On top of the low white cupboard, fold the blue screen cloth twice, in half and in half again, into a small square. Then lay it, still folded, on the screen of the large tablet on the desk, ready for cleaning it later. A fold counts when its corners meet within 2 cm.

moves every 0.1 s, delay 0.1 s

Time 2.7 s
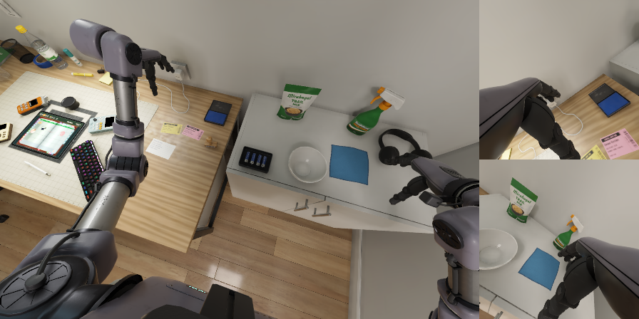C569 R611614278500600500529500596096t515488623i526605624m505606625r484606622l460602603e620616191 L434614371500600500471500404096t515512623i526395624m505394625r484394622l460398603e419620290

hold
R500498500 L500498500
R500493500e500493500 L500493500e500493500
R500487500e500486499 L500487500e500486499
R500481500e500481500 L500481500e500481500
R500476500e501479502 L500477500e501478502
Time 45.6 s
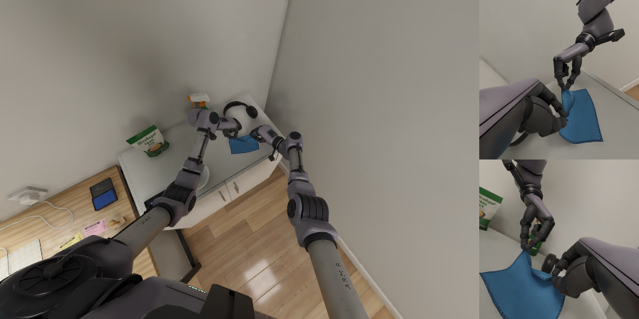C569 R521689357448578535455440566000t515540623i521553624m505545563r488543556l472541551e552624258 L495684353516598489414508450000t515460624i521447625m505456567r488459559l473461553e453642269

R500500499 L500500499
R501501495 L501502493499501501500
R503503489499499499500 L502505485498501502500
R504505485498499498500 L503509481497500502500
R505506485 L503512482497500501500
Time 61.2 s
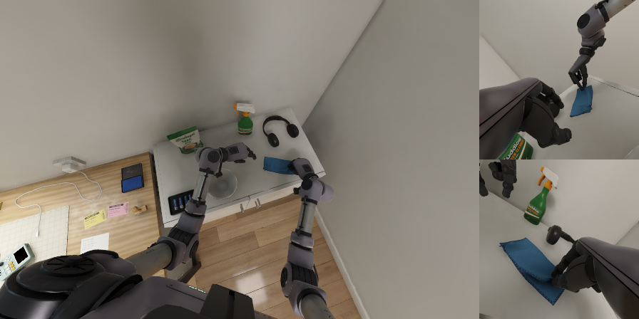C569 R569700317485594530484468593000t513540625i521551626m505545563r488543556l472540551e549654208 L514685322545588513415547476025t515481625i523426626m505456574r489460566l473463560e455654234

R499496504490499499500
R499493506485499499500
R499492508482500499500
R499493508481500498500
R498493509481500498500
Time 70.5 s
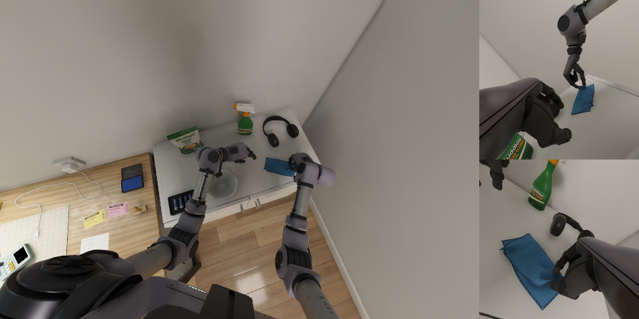C569 R570695317494600507484492598006t515531624i522562625m505543574r489540566l473538559e545652216 L514684322545588513415547476025t515481625i523426626m505456574r489460566l473463560e455654234

R506490496518499504500
R507495496519499505500
R508499496518499505500
R508502496518498505500
R508502496518498504500
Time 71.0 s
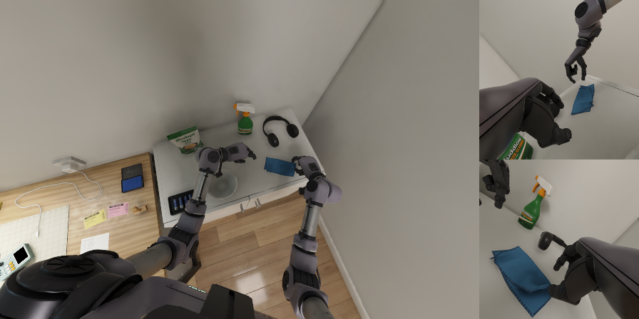C569 R574691316485590542484456588015t515525624i522567625m505543574r489540566l473538559e554655202 L514685322545588513415547476025t515481625i523426626m505456574r489460566l473463560e455654234

R509503496519498504500
R509504496518498505500
R510505496518498505500
R509504496517498504500
R507503497514498504500
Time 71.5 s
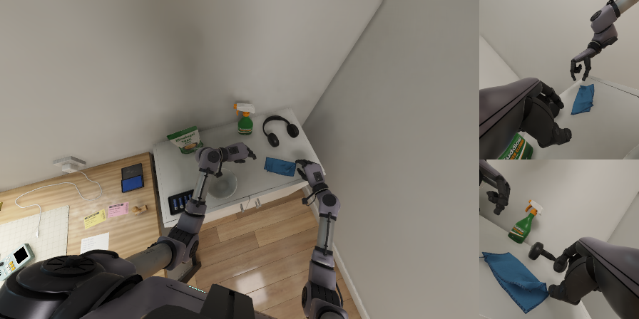C569 R578692315478572566485431570015t515525624i522567625m505543574r489540566l473538559e569653193 L514685322545588513415547476025t515481625i523426626m505456574r489460566l473463560e455654234

R505501499509498503500
R503500500505499502500
hold
hold
R499500500500500500500
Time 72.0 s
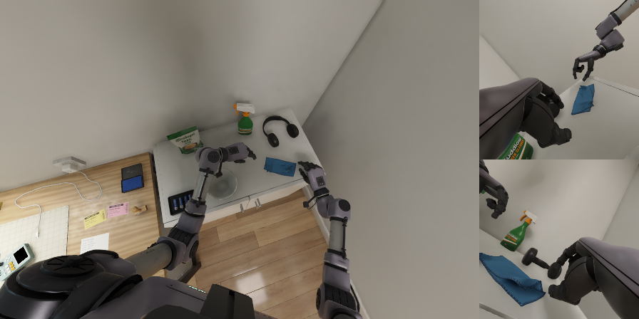C569 R579692315475563574487422561015t515525624i522567625m505543574r489540566l473538559e574652194 L514685322545588513415547476025t515481625i523426626m505456574r489460566l473463560e455654234

hold
R499500500499500500500t500502500
R496499501493500498500
R493496503487500496500t501506499i500496499m500500499r500500499l500500499
R492495503485501496500t500502500i500498500m500501500r500500501l500500501
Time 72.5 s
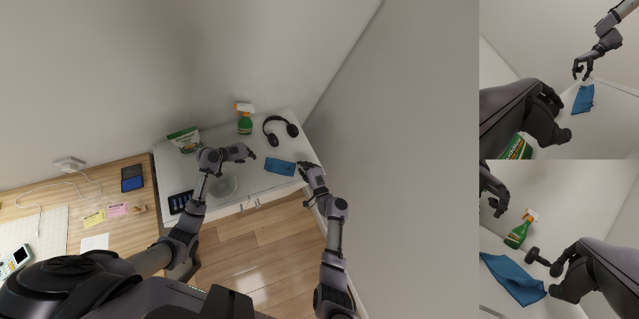C569 R578691315477570567484429569012t515528624i522566625m505543574r489540566l473538559e569653194 L514685322545588513415547476025t515481625i523426626m505456574r489460566l473463560e455654234

R493495503483501496500t500502500r500501500l500500499
R493495503482501495500t501505499i500496499m500500498r500501499l500500499
R494495504483502495500t500499500i500500501m500500501r500501500l500500499
R493496504483502495500m500500501r500500501l500500501
R492497503483501495500i500502501r500499501
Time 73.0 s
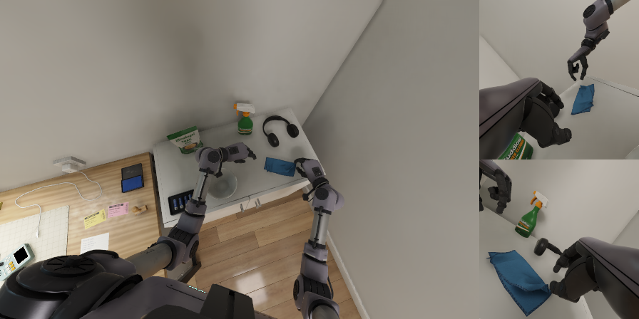C569 R574690316484590542482456588009t515530624i522564626m505544574r489541566l473538559e556655201 L514685322545588513415547476025t515481625i523426626m505456574r489460566l473463560e456654234

R493498503483500495500
R493498504482500495500
R493501504483501495500
R492504504483501495500
R493513503484500496500
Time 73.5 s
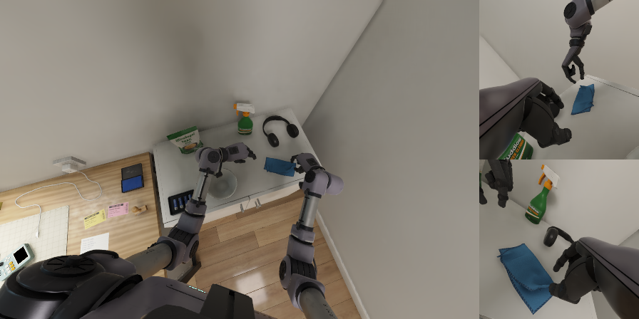C569 R571690316492599511480487597011t515528624i522565626m505544575r489540566l473538560e547652216 L514685322545588513415547476025t515481625i523426626m505456574r489460566l473463560e456654234

R495519503486500497500
R497519501492500498500
R498515500
R500509499
R501502500500500500500
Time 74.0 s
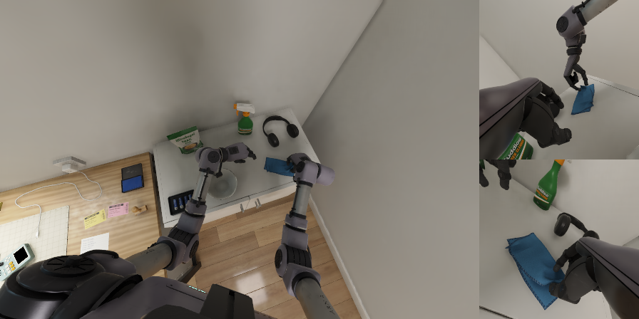C569 R569699317495600498480501598011t515528624i522565626m505544575r489540566l473538560e545650221 L514685322545588513415547476025t515481625i523426626m505456574r489460566l473463560e456654234

hold
hold
Rt500501500i500498500
Rt501503500i500497500m500500499
Rt501507499i500493498m500500498r500500498l500500498
R499500500t500502500i500499500m500499500r500501500l500500499
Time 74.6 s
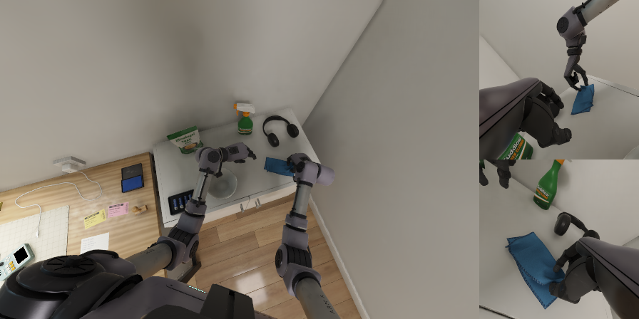C569 R569699317495600498480501598009t515530624i522563626m505544574r489540566l473538560e545650222 L514685322545588513415547476025t515481625i523426626m505456574r489460566l473463560e455654234

Rt500503499i500496499m500499500
Rt499498501i500502501m500500501r500500501l500500501
hold
Rt500503499i500497499m500500499r500500499
Rt500501500i500500501m500500501r500499500
Rt500503500i500499500m500499500r500499500
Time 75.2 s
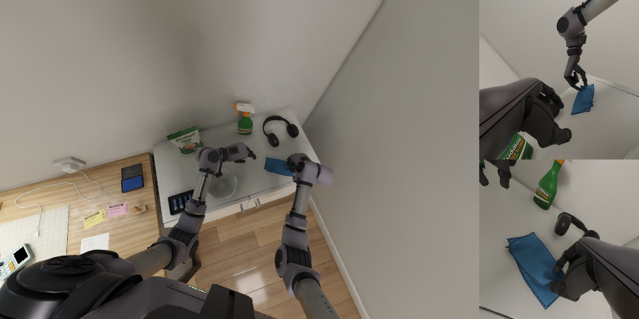C569 R569699317495600498480501598003t515533624i522559625m505543574r489540566l473538559e545650221 L514685322545588513415547476025t515481625i523426626m505456574r489460566l473463560e455654234

Rt501505499i500496499m500500498r500500499l500500498
Rt500501500i500498500m500501500r500501500l500500501
Ri500499500m500501500l500500501
Rt500503499i500497499m500501500r500500499l500501500
Rt500500501i500499500m500500501r500500501l500500499
Rt500502500i500498500m500499500r500499500
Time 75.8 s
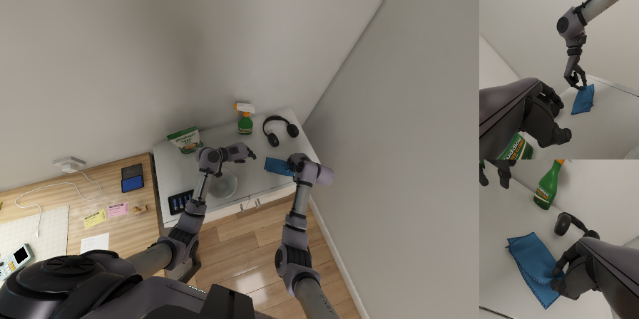C569 R569699317495600498480501598000t515537624i521556625m505544574r489540565l473538559e545650221 L514685322545588513415547476025t515481625i523426626m505456574r489460566l473463560e455654234

Rt500504499i499495499m500499498r500500498l500500498
Rt500499500i500501500m500499500r500500501l500500501
Rt500499501i500501501m500500501r500500501
Rt500501501i500499501
hold
Rt500505500i500495500
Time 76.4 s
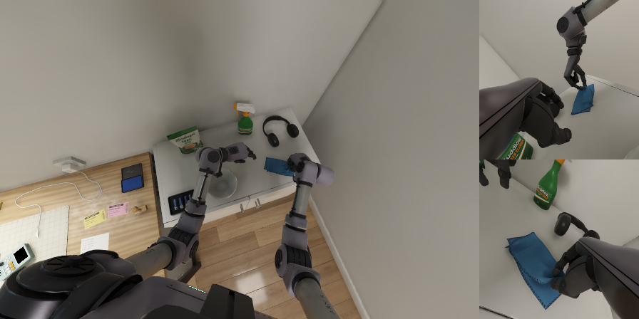C569 R569699317495600498480501598000t515537624i521554626m505543574r489540566l473538560e545650221 L514685322545588513415547476025t515481625i523426626m505456574r489460566l473463560e455654234

Rt500505500i500495500
Rt500505500i500495499
Rt500507500i499494498
Rt500505499i499496499
Rt501511497i499490497m500500498r500500499l500500499
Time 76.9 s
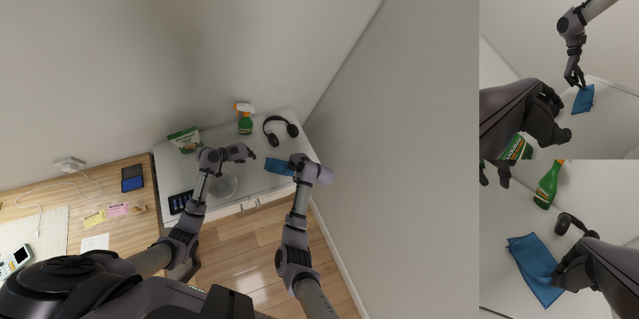C569 R569699317495600498480501598000t514539626i521551626m505543574r489540566l473538560e545650221 L514685322545588513415547476025t515481625i523426626m505456574r489460566l473463560e455654234

Rt502516494i499486494m500500497r500500497l500500497
Rm500500497
Rm500500497r500500497
Ri499488495m500500497r500500497l500500498
Rm500500497l500500498
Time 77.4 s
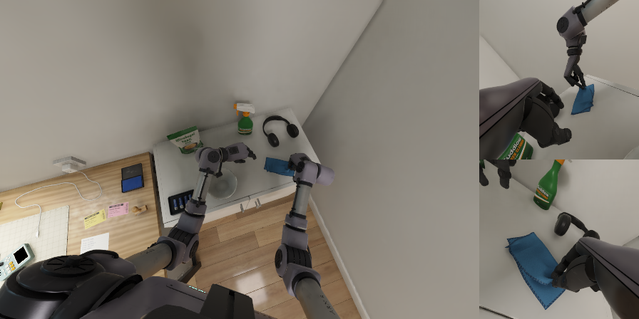C569 R569699317495600498480501598000t512540625i521550625m505544571r489540563l473538557e545650221 L514685322545588513415547476025t515481625i523426626m505456574r489460566l473463560e455654234

R500500500499500500500m500500497r500500497l500500498
R499501502494500499500m500500497r500500497l500500498
R498501506488500497500m500500497l500501498
R497501508485500496500m500500497r500501497l500501498
R496502508484500497500m500500497l500501498
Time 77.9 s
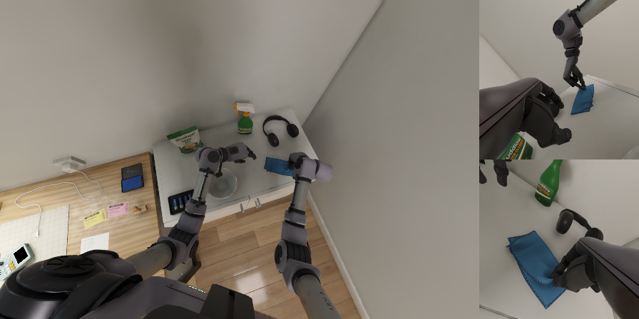C569 R569699318498599486480513597000t512540625i521550625m505544566r489540559l473538553e544647230 L514685322545588513415547476025t515481625i523426626m505456574r489460566l473463560e456654234

R496503507486500497500m500501498l500501498
R496502507490500497500m500501498r500501499
R496501506496500499500r500502499l500501499
R497501504503500501500
R498501502508500501500
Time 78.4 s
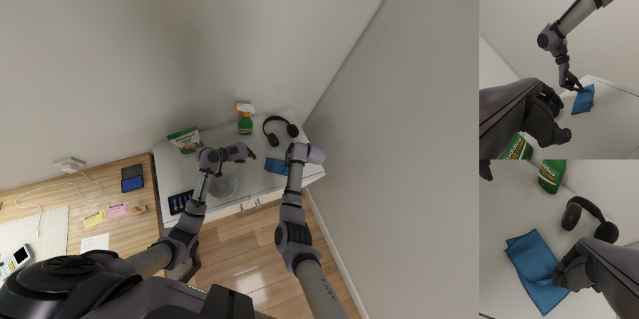C569 R567700321501595469481530593000t512540625i521550625m505545563r488542556l472540551e544642238 L514685322545588513415547476025t515481625i523426626m505456574r489460566l473463560e456654234

R498501501511500502500
R499500501508500502500
R500500500
hold
hold
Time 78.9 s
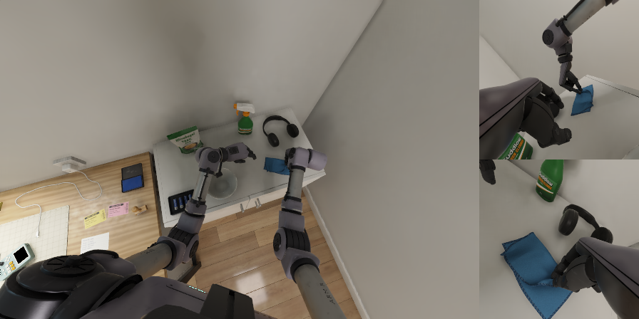C569 R566700322499598481480518596000t512540625i521550625m505545563r488543556l472540551e543644234 L514685322545588513415547476025t515481625i523426626m505456574r489460566l473463560e455654234

R500501498505500500500
R501501497510500501500
R500502496512499502500
R500501498511499501500
R500500499507500501500
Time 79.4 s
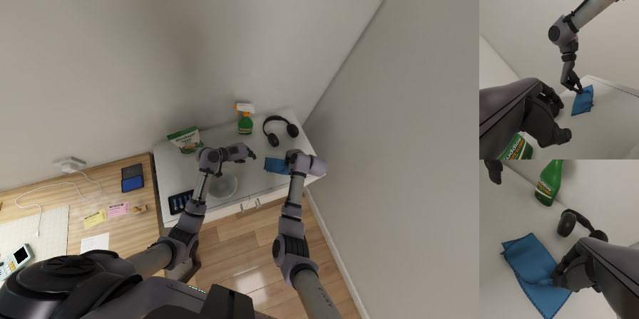C569 R566701321497600495479504598000t512540625i521550625m505545563r488543556l472540551e543648226 L514685322545588513415547476025t515481625i523426626m505456574r489460566l473463560e455654234

hold
hold
hold
R501501500
R501502500
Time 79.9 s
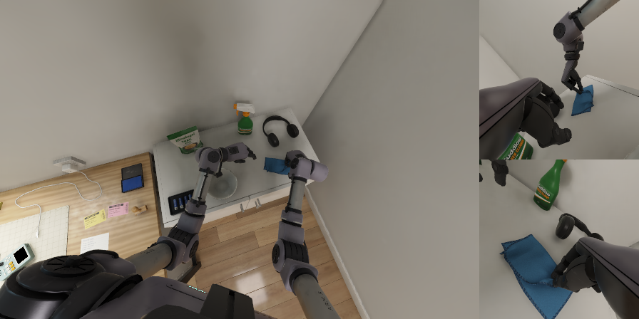C569 R566701321497600499480500598000t512540625i521550625m505545563r488543556l472540551e543649225 L514685322545588513415547476025t515481625i523426626m505456574r489460566l473463560e455654234

R500503500
hold
R499503499
hold
R500502499t504514496i499488495m500500501r500500501
R500500498t504507498i500495498m500499505r500498504l500499503
R500500497t503503499i500500499m500498508r500498508l500499504
R500500496t503497499i501506500m500499508r500500507l501497506
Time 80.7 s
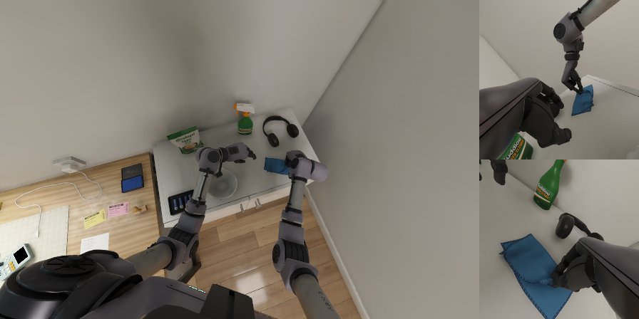C569 R566701321497600499480500598000t512540625i521550626m505544565r488542558l472539552e543649225 L514685322545588513415547476025t515481625i523426626m505456574r489460566l473463560e455654234

R501499497t503500499i500502500m500500506r500499506l500498506
R501499497t504496499i501505500m500501504
Rt501498500i500502500r500499502
R500500498t500495500i500505500
R500500497t499497500i500503500m500500501
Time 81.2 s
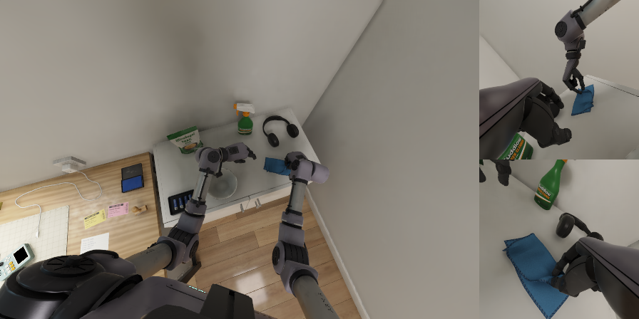C569 R566701320497600499480500598000t516538624i521556625m505544574r489540566l473537559e543649224 L514685322545588513415547476025t515481625i523426626m505456574r489460566l473463560e455654234

R501500497t499495500i500505500
R501500497t500497500i500502500
R500500498t500495500i500505500
R500500498t500497500i500503500
R500500498t500494500i501506500
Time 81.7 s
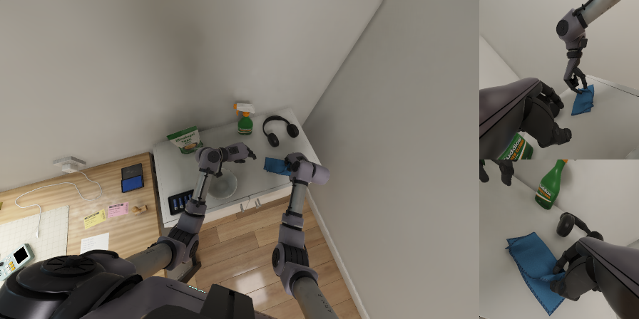C569 R567701318497600499480500598007t515531624i522562625m505544574r489540566l473537559e543650222 L514685322545588513415547476025t515481625i523426626m505456574r489460566l473463560e455654234

R501500498t500492500i501507500
hold
Rt500496500
hold
hold
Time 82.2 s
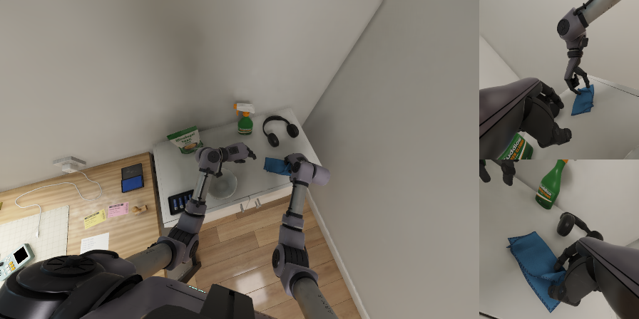C569 R567701317497600499480500598018t515523624i522569625m505544574r489540566l473537559e543650222 L514685322545588513415547476025t515481625i523426626m505456574r489460566l473463560e455654234

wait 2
R500495500t500502500i500499500
R500490500t501507499i500495499m500500498r500500498l500501499
R500489503499497501500t500503500i500498500m500499500r500499500l500501500
R501490507499495501500t500501500m500500501
R501492509499497501500t500504499i500496499m500500499r500500499l500500499
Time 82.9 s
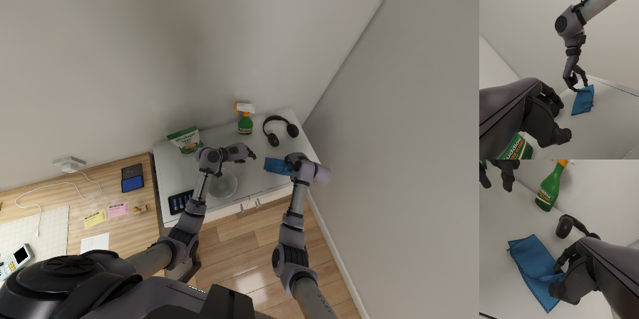C569 R567697318496600498477501597012t515527624i522566625m505543574r489540565l473538559e544649224 L514685322545588513415547476025t515481625i523426626m505456574r489460566l473463560e456654234

R499497508t500501500i500499500m500501500r500500501l500499501
R498501508t500503501i500497501
R498504506m500500501
R500505503t500503500i500496500
R500507501t500504499i500496499l500500499
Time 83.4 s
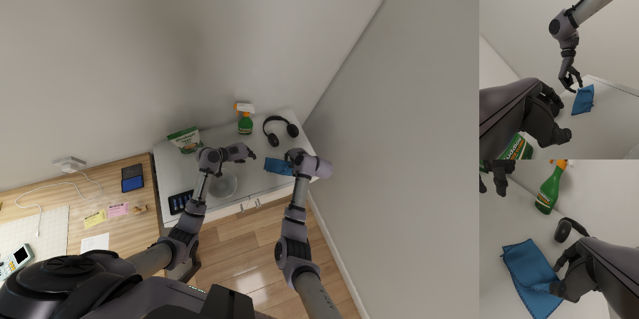C569 R566697322495600497475502597009t515530625i522564626m505544574r489540566l473537560e545648227 L514685322545588513415547476025t515481625i523426626m505456574r489460566l473463560e456654234

R500508500t500508498i499492498m500500498r500501498l500500498
R500507500t500501500i500499500m500499500r500501500l500501500
R500505500t500503499i500496499m500500499r500500499l500501499
R500504500t500497501i500503501m500500501r500500501l500500501
hold
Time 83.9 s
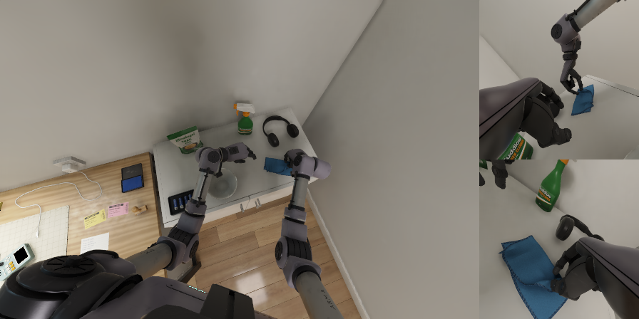C569 R566700322495600497475502597000t515535623i521558625m505543573r489540565l473538559e545648227 L514685322545588513415547476025t515481625i523426626m505456574r489460566l473463560e456654234

hold
hold
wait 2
R500501500
R500502500
R500503500
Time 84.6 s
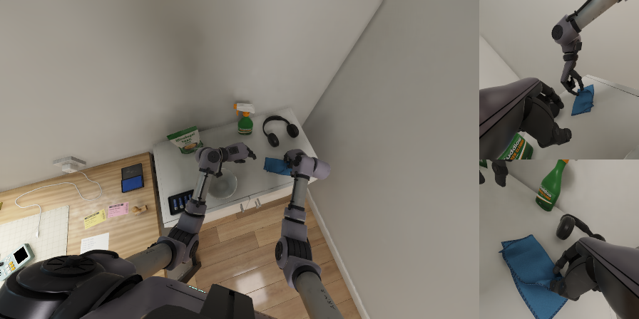C569 R566701322495600497475501597004t515533624i522560625m505543574r489540566l473537559e545648227 L514685322545588513415547476025t515481625i523426626m505456574r489460566l473463560e455654234

R500503500
R500503500
R500504499
Ri500501500
R499503498t499498500i500503500
Rt499497500i500504500
R500503497
